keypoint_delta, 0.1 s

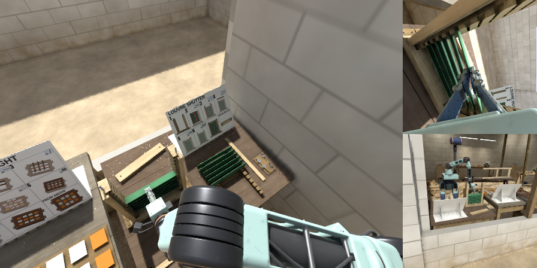R -207 747 262, -50 50 71, -27 -87 42, 4. Base. Camera 948, 1 79 61, 100 -1 0

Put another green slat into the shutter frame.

R501500502506515492497490505 B500500500
